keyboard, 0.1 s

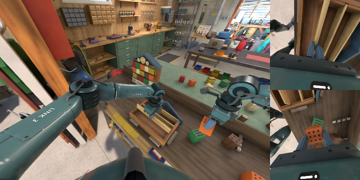R 340 394 237, 0 100 1, 71 -1 70, 48. L 103 499 346, 0 100 2, 72 -1 70, 7. Base. Head 0 40. Camera 584, 0 64 77, 100 0 0

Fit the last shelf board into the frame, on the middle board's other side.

R> x10 L> d3 r3 s1 l1 x7
